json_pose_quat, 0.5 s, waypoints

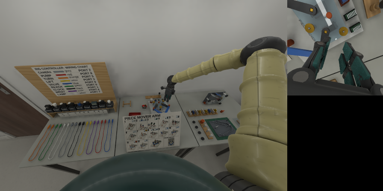R 771 -305 127, 2 0 -100, 75 -66 1, 32. Base. Head -5 45. Camera 131 -8 836, 70 -6 -71, -9 -100 0
{"arm": {"position": [0.771, -0.305, 0.127], "rotation": [0.001, 0.911, 0.412, 0.009], "gripper": 0.032}, "base": [0.000, 0.000, 0.000], "head": [-0.089, 0.785]}

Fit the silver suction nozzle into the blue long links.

{"arm": {"position": [0.837, -0.287, 0.123], "rotation": [0.003, 0.764, 0.645, 0.005]}}
